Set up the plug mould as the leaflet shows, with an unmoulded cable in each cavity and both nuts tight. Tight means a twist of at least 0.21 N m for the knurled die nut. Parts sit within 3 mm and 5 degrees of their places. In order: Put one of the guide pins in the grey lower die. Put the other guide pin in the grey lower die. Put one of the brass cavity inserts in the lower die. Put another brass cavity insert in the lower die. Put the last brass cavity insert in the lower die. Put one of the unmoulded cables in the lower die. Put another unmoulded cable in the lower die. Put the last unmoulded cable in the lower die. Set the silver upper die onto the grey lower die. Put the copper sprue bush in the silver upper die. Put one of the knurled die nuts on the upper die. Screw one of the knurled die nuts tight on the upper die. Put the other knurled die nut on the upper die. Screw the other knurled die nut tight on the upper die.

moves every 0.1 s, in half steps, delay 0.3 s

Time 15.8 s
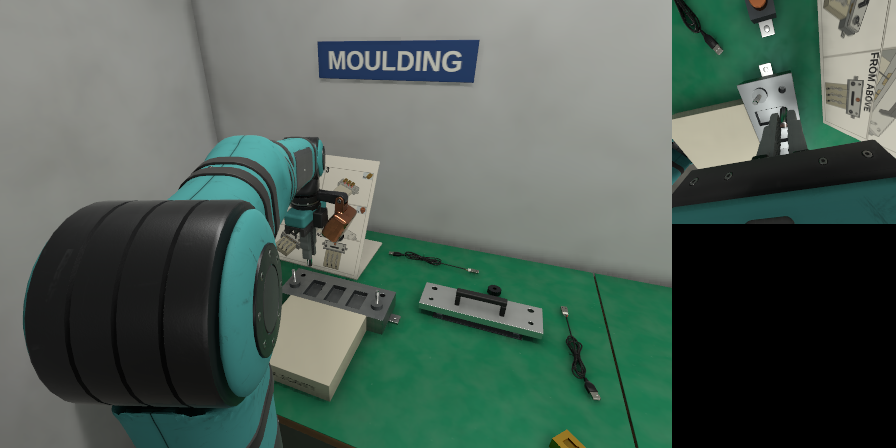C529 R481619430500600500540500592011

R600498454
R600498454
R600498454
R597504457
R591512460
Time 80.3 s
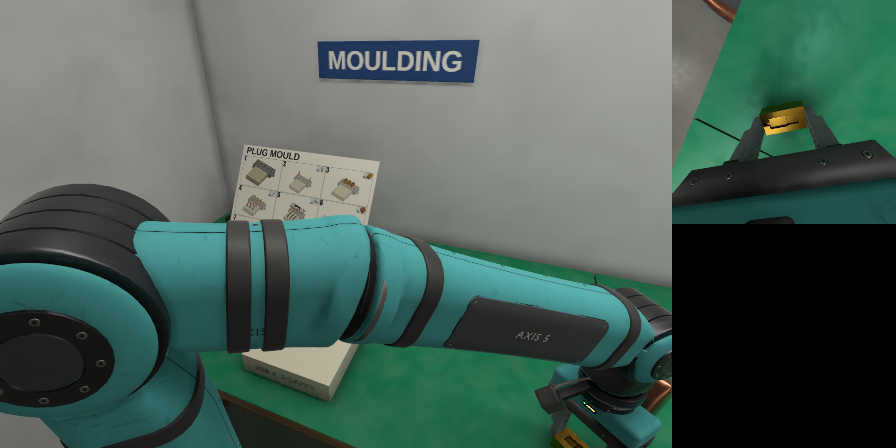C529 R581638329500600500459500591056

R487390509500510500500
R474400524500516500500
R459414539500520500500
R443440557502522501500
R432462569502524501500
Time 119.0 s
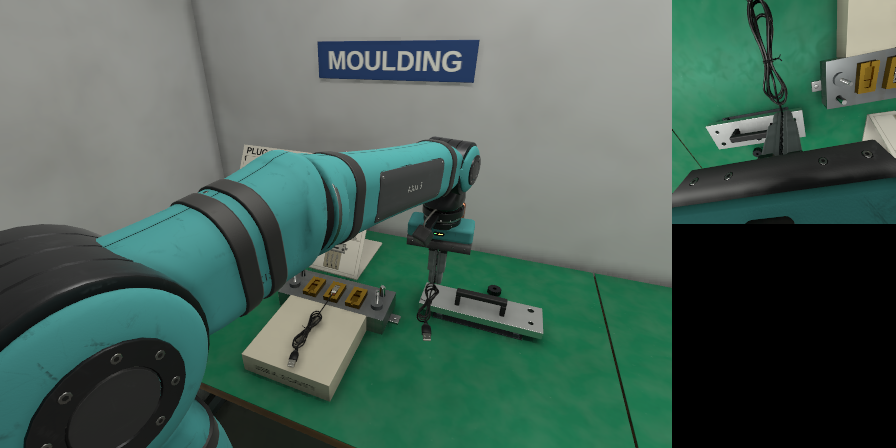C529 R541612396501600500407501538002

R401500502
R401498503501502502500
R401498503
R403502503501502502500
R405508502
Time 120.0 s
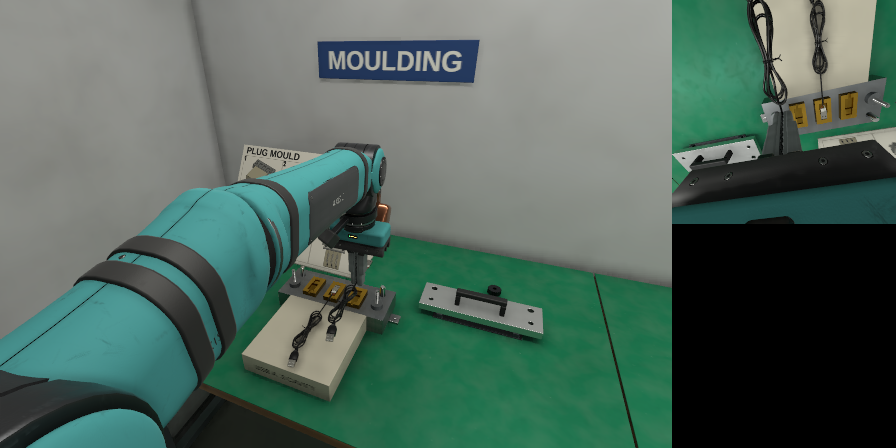C529 R503615397501600500409500540002

R497568499
R499550498
R499534498
hold
hold
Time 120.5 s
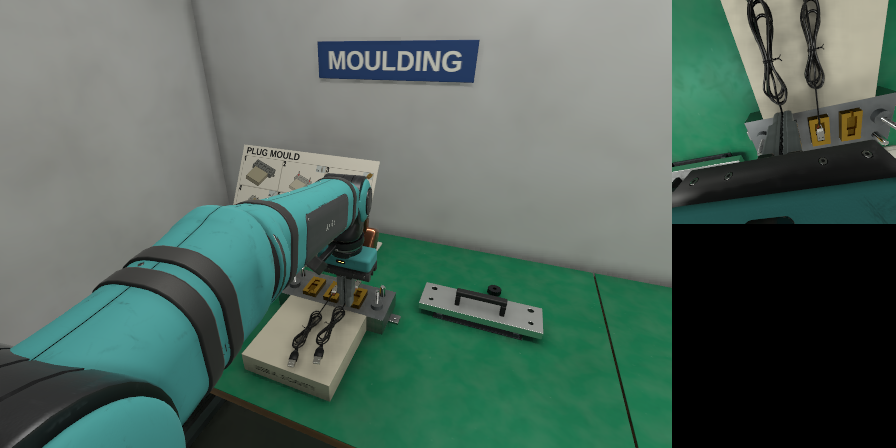C529 R500628398500600500409500540002

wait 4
R501498497
R501500497
hold
hold
hold
R502500499
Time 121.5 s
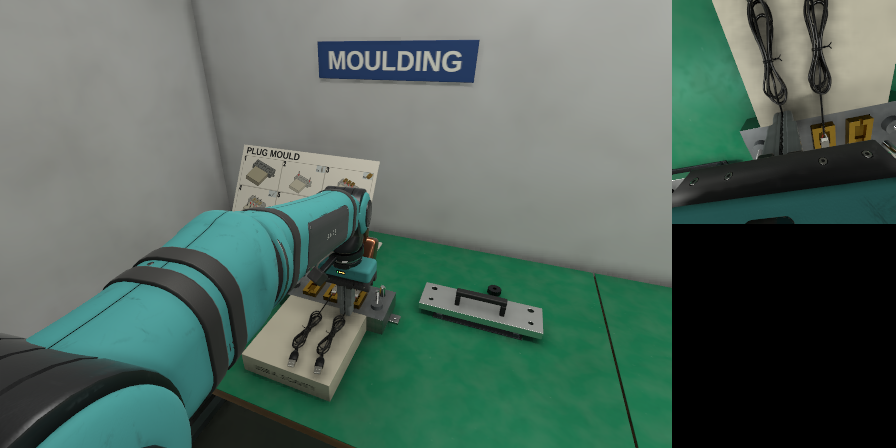C529 R500633398500600500409500540002

hold
R502504499
hold
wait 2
R499500498
hold
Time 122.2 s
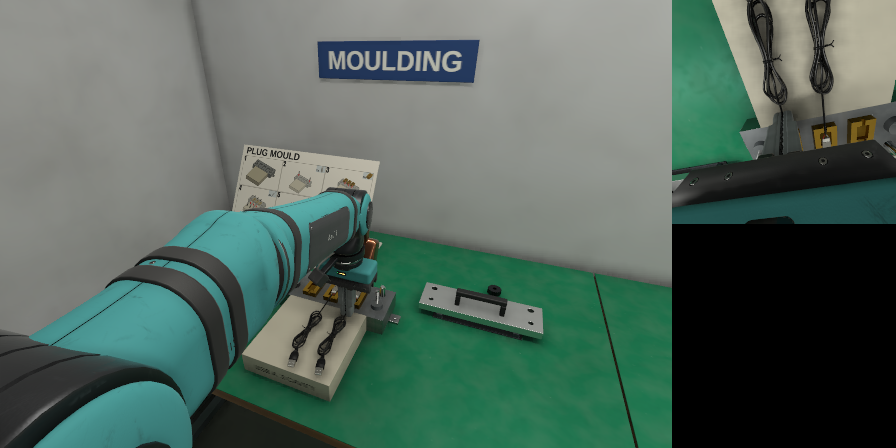C529 R500633398500600500409500540002

hold
hold
R501500497
R501504497
R501506497
R499506498
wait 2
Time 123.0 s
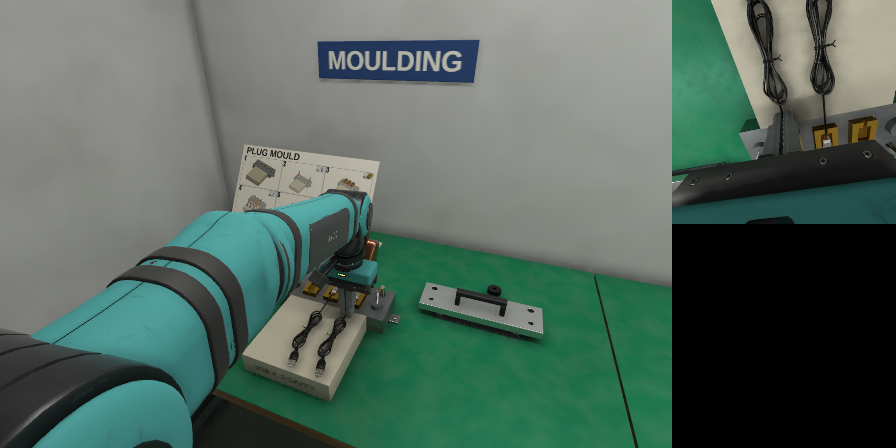C529 R500634398500600501408500540002

R499504498
R499502498500500500515
hold
hold
hold
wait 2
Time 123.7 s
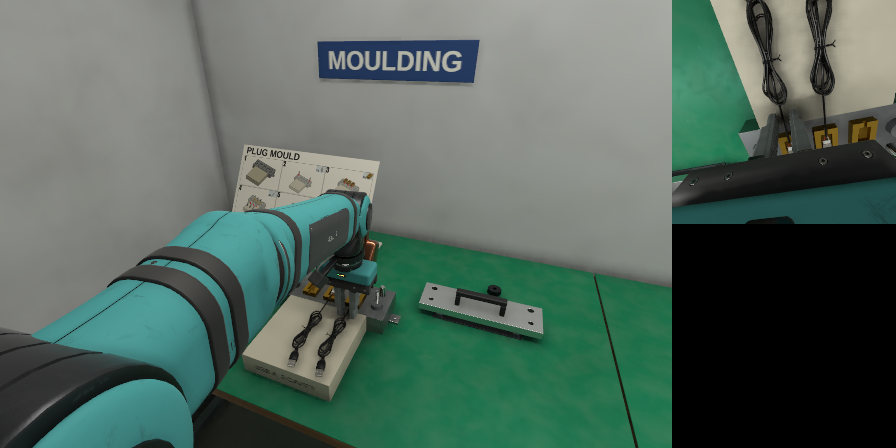C529 R500634398500600500408500540017

R501492497
R499484498
R499466498
R497448499
R494428501500494500500
R484416503500484500500
R462416508500472500500
R439428514500460500500
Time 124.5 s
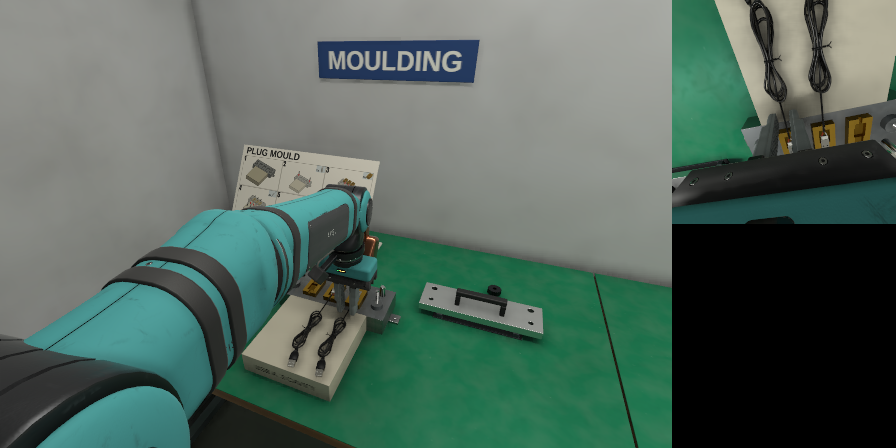C529 R500630398500600501408500540017

R417450522500454500500
R404470528500450500503
R396486529500450500500
R394494530500448500504
R393498531500448502500
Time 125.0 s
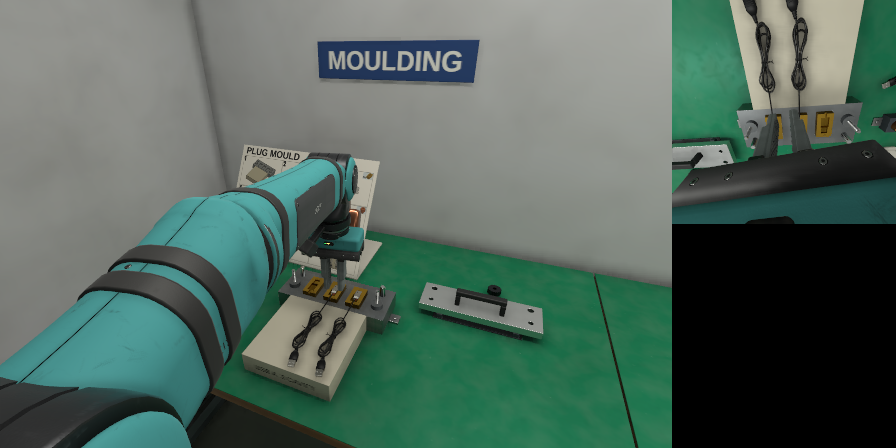C529 R492616400500600501403500523017

R391498532500448502505
R391500530500448502500
R390500530500450502500
R391500529500450502500
R391498531500450502503
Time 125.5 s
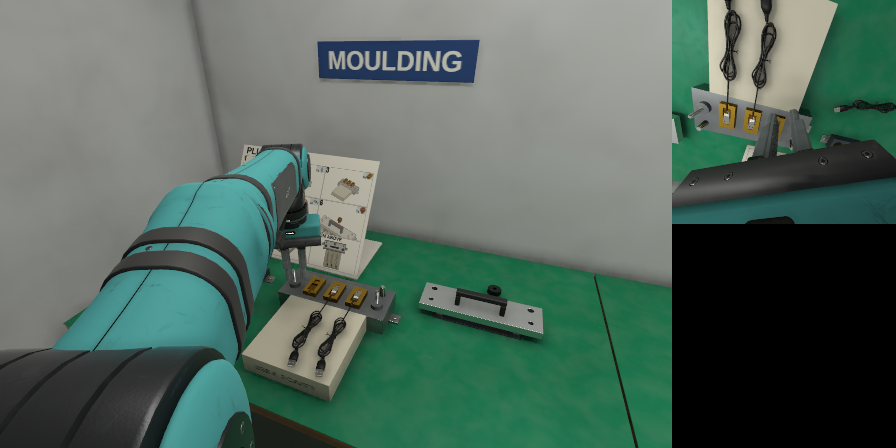C529 R470615407501600500401501486022

R392498530499448502500
R391500530500448500500
R391500532500448500500
R393498531502448501500
R392498532501448503500
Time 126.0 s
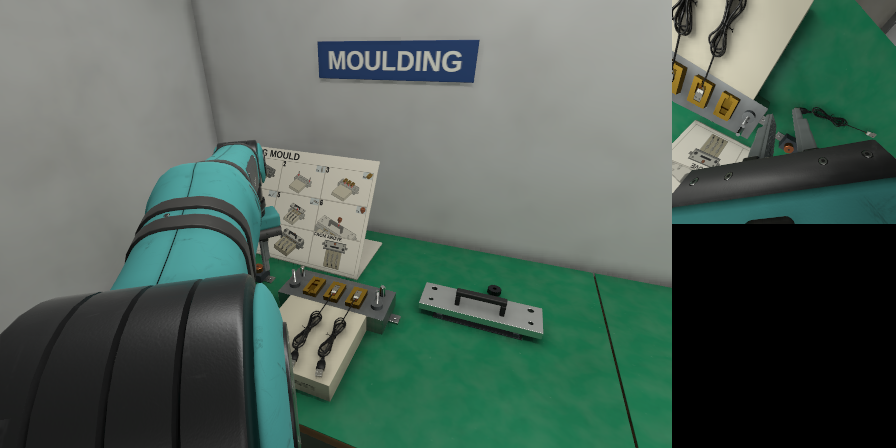C529 R452615412501600500410501457025

R393498531500450503500
R393500530499450501500
R392502530499450501500
R394510530500448500500
R399520528501448502500
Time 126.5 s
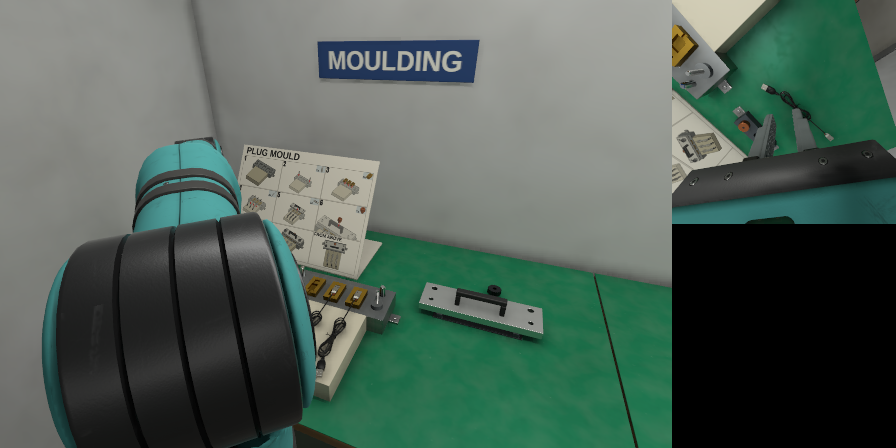C529 R431615418501600501430501429025

R413544523501448502500
R432566517501450502500
R457586511498456501500
R478594504500466500500
R492590500501478502500
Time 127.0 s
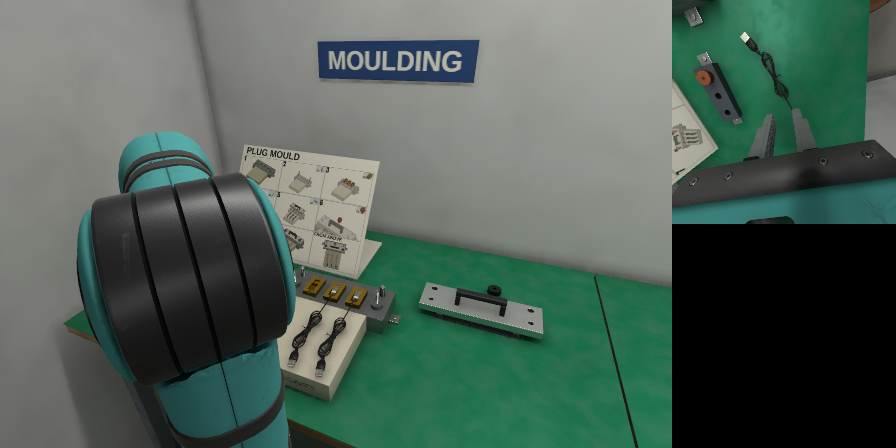C529 R411617424501600501458501409025

R499578498501488502500
R501558498
R502538500
R502522498
hold
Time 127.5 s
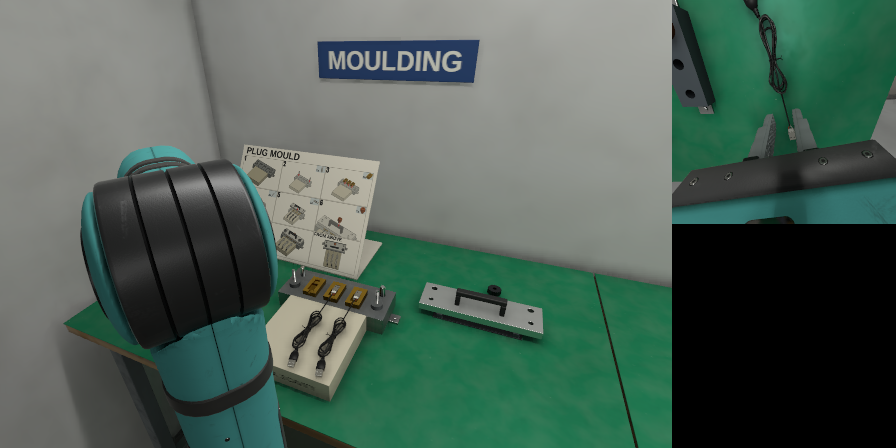C529 R405636426500600500479501402025

R502502498
hold
hold
hold
hold
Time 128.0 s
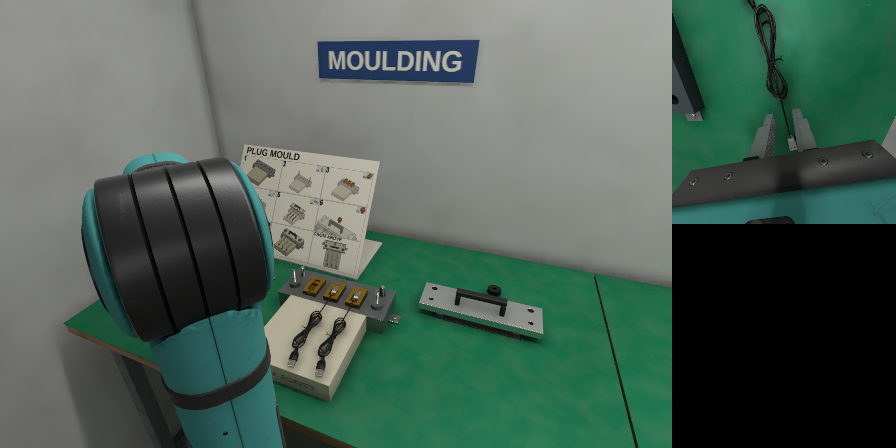C529 R405640426500600500480500402025

hold
hold
R504506497500500500496
R504514497500500500491
R504522497
R502524500
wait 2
R502502498
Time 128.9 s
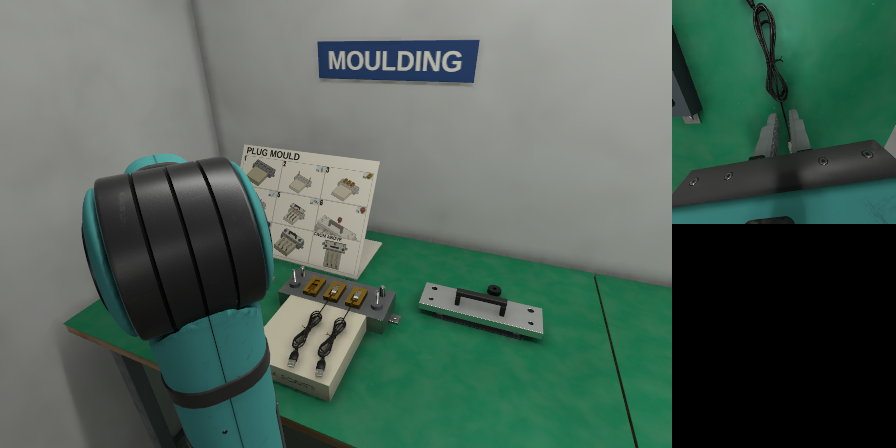C529 R406642426500600500480500402016

hold
hold
hold
R502496498500500500484
hold
hold
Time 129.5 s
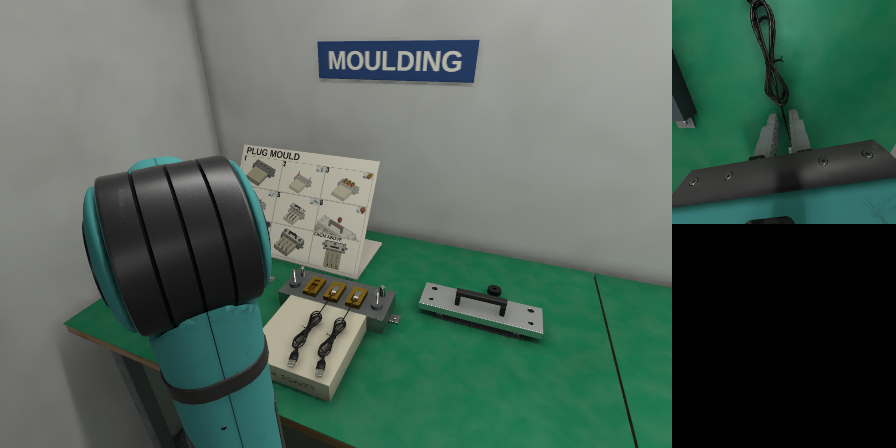C529 R406644426500600500480500402016

hold
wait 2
R502494498
R502488498
R502478498
R502468498
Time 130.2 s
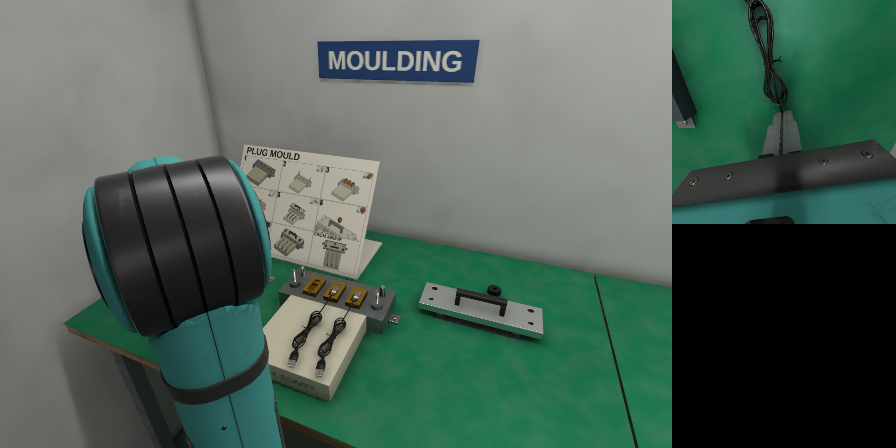C529 R406644426500600500480500402002

R502454498
R502444498
R502436498
R500432498
R500430498
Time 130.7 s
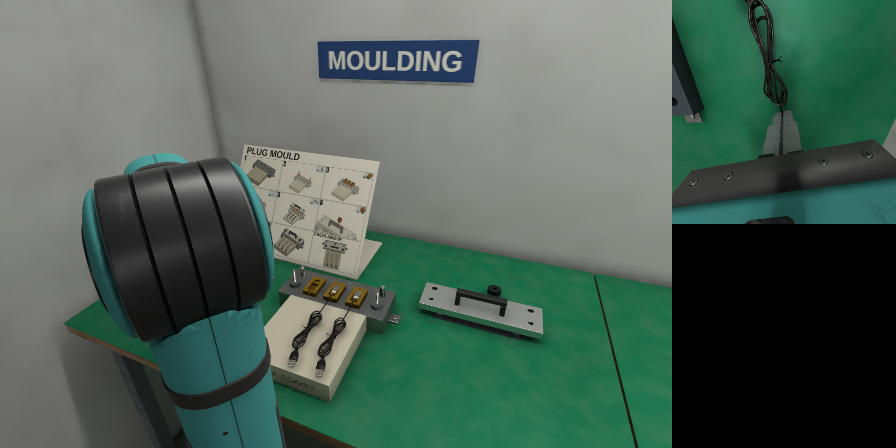C529 R406639425500600500480500402002

R500428500500502500500
R502430498500504500500
R505430497500510500500
R513432493500520500500
R523434493500530500500
